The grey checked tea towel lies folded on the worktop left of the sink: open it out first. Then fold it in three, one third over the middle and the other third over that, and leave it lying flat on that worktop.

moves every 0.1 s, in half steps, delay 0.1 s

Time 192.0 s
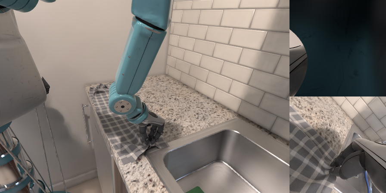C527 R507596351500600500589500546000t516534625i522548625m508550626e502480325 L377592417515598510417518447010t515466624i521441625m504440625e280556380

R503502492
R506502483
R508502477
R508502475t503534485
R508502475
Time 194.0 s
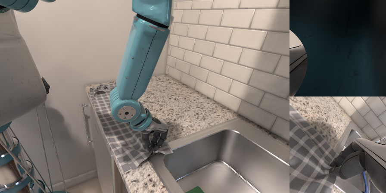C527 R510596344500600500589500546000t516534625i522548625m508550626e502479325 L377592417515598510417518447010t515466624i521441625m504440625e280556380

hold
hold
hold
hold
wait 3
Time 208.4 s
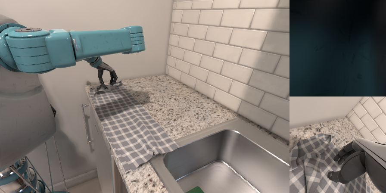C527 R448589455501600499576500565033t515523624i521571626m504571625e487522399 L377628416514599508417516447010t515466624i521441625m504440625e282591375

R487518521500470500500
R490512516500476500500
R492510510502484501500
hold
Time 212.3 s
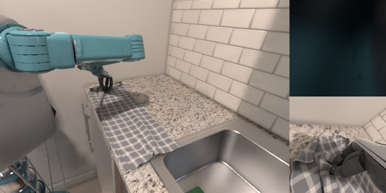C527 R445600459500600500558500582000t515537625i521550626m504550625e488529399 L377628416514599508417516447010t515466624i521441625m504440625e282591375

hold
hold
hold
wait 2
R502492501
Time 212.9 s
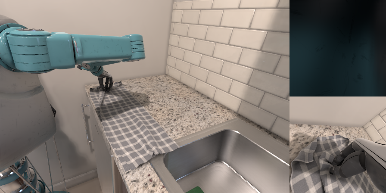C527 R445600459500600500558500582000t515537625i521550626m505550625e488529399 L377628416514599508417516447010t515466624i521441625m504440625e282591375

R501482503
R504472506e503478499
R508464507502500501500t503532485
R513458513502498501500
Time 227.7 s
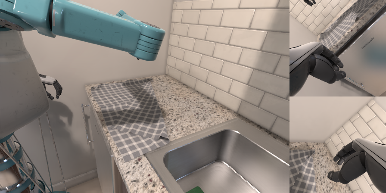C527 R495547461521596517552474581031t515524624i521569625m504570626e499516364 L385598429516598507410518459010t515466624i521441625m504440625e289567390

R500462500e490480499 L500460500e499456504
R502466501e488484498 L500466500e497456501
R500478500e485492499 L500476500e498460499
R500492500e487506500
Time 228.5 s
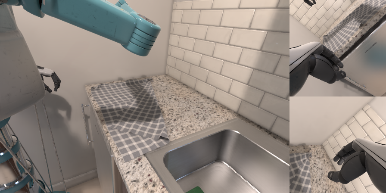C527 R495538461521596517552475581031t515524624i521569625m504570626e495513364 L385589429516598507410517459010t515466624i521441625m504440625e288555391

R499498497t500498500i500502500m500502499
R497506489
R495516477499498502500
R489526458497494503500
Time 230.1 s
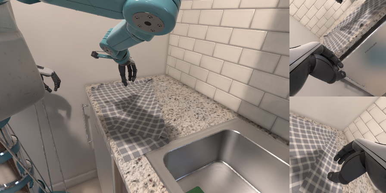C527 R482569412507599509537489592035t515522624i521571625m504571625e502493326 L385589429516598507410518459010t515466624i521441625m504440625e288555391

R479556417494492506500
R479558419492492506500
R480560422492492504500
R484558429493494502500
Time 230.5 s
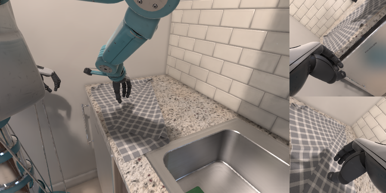C527 R477581394502600505532495595035t515522624i521571625m504571625e502487323 L385589429516598507410518459010t515466624i521441625m504440625e288555391

R485552438495494503500
R488540454495496503500
R493526470
R496512486
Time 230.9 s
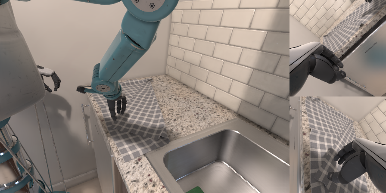C527 R474591381500600501528499596035t515522624i521571625m504571625e501489322 L385589429516598507410518459010t515466624i521441625m504440625e288555391

hold
R501500498500498500500
R500500500
hold
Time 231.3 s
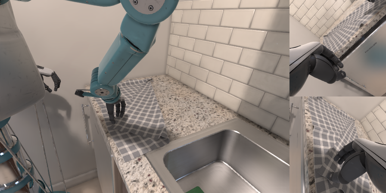C527 R473593379500600500527500596035t515522624i521571625m504571625e501490322 L385589429516598507410518459010t515466624i521441625m504440625e288555391

R499502502
R498510506
R496520511501498498500
R494526513503498499500
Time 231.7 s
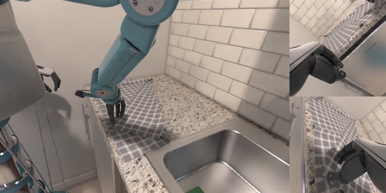C527 R473594379500600500527500596035t515522624i521571625m504571625e501491322 L385589429516598507410518459010t515466624i521441625m504440625e288555391

R494528511
R494526506
R497520503
R500510500500498500500
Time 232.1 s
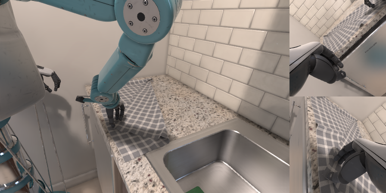C527 R472600382501600501526499597035t515522624i521571625m504571625e500498322 L385589429516598507410518459010t515466624i521441625m504440625e288555391

hold
hold
hold
Rt500505500i500495500m500496500
hold
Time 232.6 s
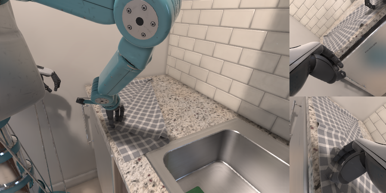C527 R472601382500600501525499597034t515522624i521571625m504571625e500499322 L385589429516598507410518459010t515466624i521441625m504440625e288555391

Ri500495500
Rt500504500i500495500m500496500
Rt500504500i500495500m500496501
Rt500504500i500494500m500496501
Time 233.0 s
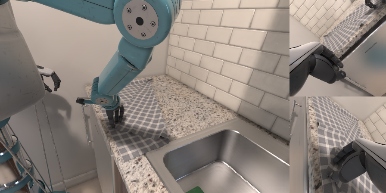C527 R472601382500600501525499597024t515526624i521565626m504566625e500499322 L385589429516598507410518459010t515466624i521441625m504440625e288555391

Rt500504500i500494500m500495500
Rt500505500i500494500m500494500
Rt500505500i500493500m500494500
Rt500506500i500493500m500495500
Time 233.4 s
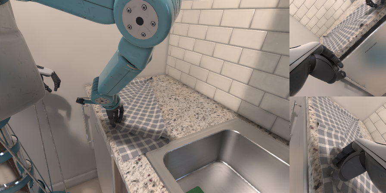C527 R472601382500600501525499597015t515530625i521559626m504560626e500499322 L385588429516598507410518459010t515466624i521441625m504440625e288555391

Rt500506500i500492499m500494500
Rt500507499i500491498m500494499
Rt500507500i500495499m500494500
Rt500508499m500494500
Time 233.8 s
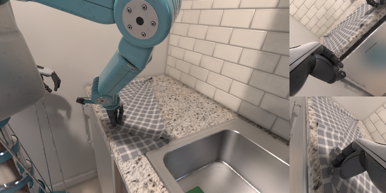C527 R472600382501600502525498597005t515533625i522553626m504553625e500499322 L385589429516598507410518459010t515466624i521441625m504440625e288555391

Rt500502499m500495500
Rt501510497i499490497m500498499
Rt502521493i498483494m501495497
Rt503532487i497477490m501492495
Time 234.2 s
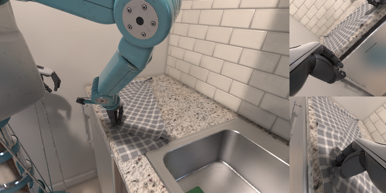C527 R472601382501600501525498597000t515537625i521551626m504548625e500499322 L385589429516598507410518459010t515466624i521441625m504440625e288555391

Rt504529486i497480490m501492495
hold
hold
hold
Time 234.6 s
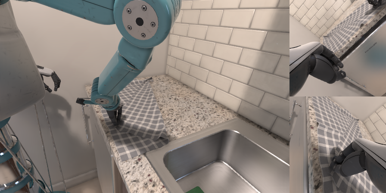C527 R472601382501600501525499597000t515543623i522548625m507547624e500499322 L385588429516598507410518459010t515466624i521441625m504440625e288555391

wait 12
R500492500
R502480501
R505472504m498493496
R507468504497502501500
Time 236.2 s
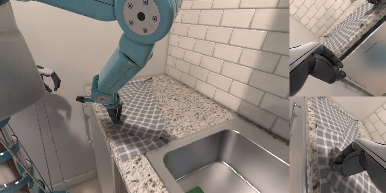C527 R472598382501600501525499597000t515543623i522548625m507547624e500497322 L385588429516598507410518459010t515466624i521441625m504440625e288555391

R510462508
R513460511t504523489i497485492m499495496
R511466512t504522490
R508476509m500495497
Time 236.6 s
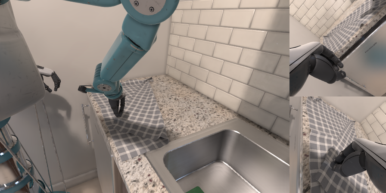C527 R475590384500600500526500597000t514544623i522549625m505547624e501490322 L385588429516598507410518459010t515466624i521441625m504440625e288555391

R505488504t503519492i498486494m500496498
Rt502510495i499492496m500499499
Rt501502498i501496498m499501500
Rt501498499i504498499m499502501
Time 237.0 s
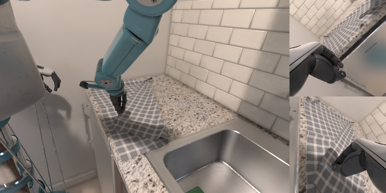C527 R476588384500600500526500597000t514544623i520551626m504548624e502487322 L385589429516598507410518459010t515466624i521441625m504440625e288555391

Ri501499500m499502501
Rt500493501i501505501m499507502
Rt500484501i501516502m499516502
Rt500479501i500520500m500521501
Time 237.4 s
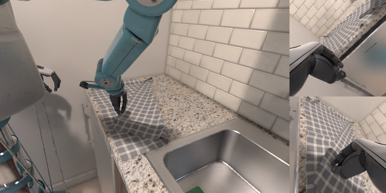C527 R476588384500600500526500597000t514539623i523553626m503553626e502487322 L385588429516598507410518459010t515466624i521441625m504440625e288555391

Ri500518500m501515500
Ri499510499m501510499
Rt501497500
hold
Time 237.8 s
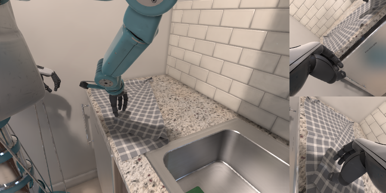C527 R476588384500600500526500597037t514520623i522573626m503572626e502487322 L385588429516598507410518459010t515466624i521441625m504440625e288555391

Rt501500501i499500500
Rt501501501m501500500
hold
Rt500501500
R498502499
R496508499500498500500
R493514496
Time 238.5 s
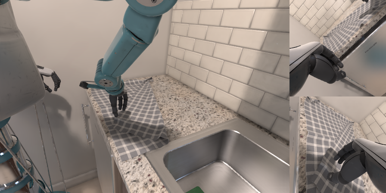C527 R475588384500600500526500597038t515521624i521573626m504573625e502487322 L385588429516598507410518459010t515466624i521441625m504440625e288555391

R490524492500498500500
R487530489500498500500
R486526491500498500500
R489518494500498500500
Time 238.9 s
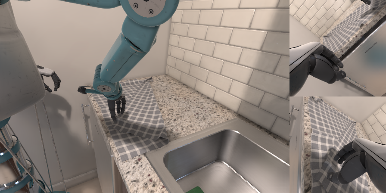C527 R473593383500600500524500597038t515521624i521573626m504573625e501491322 L385589429516598507410518459010t515466624i521441625m504440625e288555391

R495510496
hold
hold
hold
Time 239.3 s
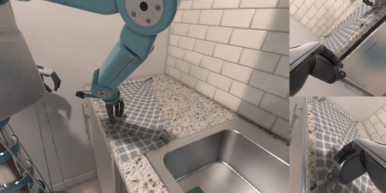C527 R472595382500600500523500597038t515521624i521573626m504573625e501494322 L385588429516598507410518459010t515466624i521441625m504440625e288555391

R500506500
R502514501
R500520500498500499500
R500520500
R500516500
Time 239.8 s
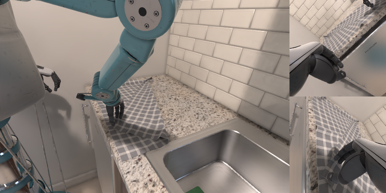C527 R472598382500600500523500597038t515521624i521573626m504573625e501496322 L385589429516598507410518459010t515466624i521441625m504440625e288555391

R500508500
R500504500
hold
hold
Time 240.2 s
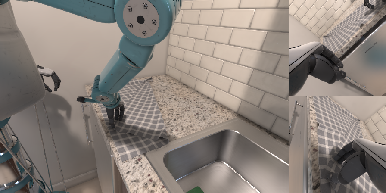C527 R472600382500600499523500597038t515521624i521573626m504573625e500498322 L385588429516598507410518459010t515466624i521441625m504440625e288555391

hold
R500502500
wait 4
R500502500
hold
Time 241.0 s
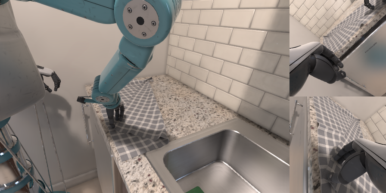C527 R472600382500600499523500597038t515521624i521573626m504573625e500499322 L385589429516598507410518459010t515466624i521441625m504440625e288555391

hold
R500502500i500499499
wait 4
R500502500m500499500
hold
R501504498t500499500
hold
R501502498i500501501
hold
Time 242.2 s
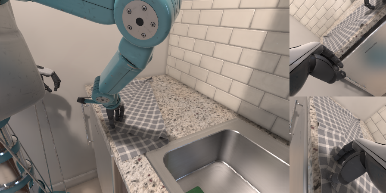C527 R472601382500600500523500597037t515521624i521573625m504573625e500499322 L385589429516598507410518459010t515466624i521441625m504440625e288555391

Rm499500500
Rt500499501
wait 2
Rt500505500i500494500m501495500
R500504500t500506500
R500504500497500501500t500506500i500493500m501495500
R500502500t500506500i500493500m500495500
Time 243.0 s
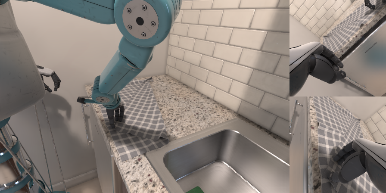C527 R472601382500600500523500597031t515523625i521569626m504569625e500499322 L385588429516598507410518459010t515466624i521441625m504440625e288555391

Rt500507499i500492499m500495500
Rt500506499i500492499m500495500
Rt500506499i500492499m500495500
Rt500504500m500495500
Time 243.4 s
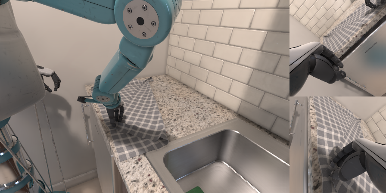C527 R472601382500600499523501597020t515529625i521563626m504564625e500499322 L385589429516598507410518459010t515466624i521441625m504440625e288555391

R500504500t500504500i500495500m500495500
Rt500504500i500495500m500495500
Rt500505500i500495500m500495500
Rt500505500i500494500m500495500
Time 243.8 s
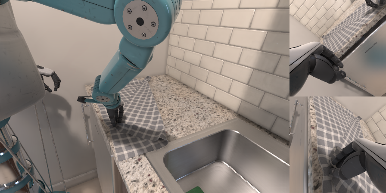C527 R472601382500600499523501597009t515533625i521557626m504557625e500499322 L385588429516598507410518459010t515466624i521441625m504440625e288555391

Rt500506500i500493499m500495500
R501502498t500507499i500492498m500494499
Rt500504499i500496499m500494499
Rt501510498i499494498m500497499
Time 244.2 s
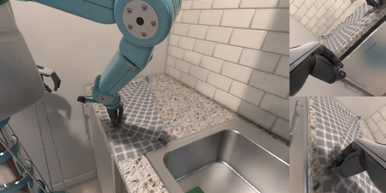C527 R472600382500600499523501597002t515535626i522552626m504552626e500499322 L385589429516598507410518459010t515466624i521441625m504440625e288555391

Rt502521493i498486495m500494497
Rt503532487i497480491m501491495
Rt504534484i496477489m501489494
Rt504533484
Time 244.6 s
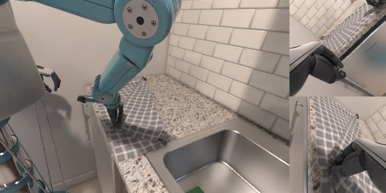C527 R472600382500600499523501597000t515538625i523551626m504551626e500499322 L385588429516598507410518459010t515466624i521441625m504440625e288555391

Rm500489494
hold
hold
hold
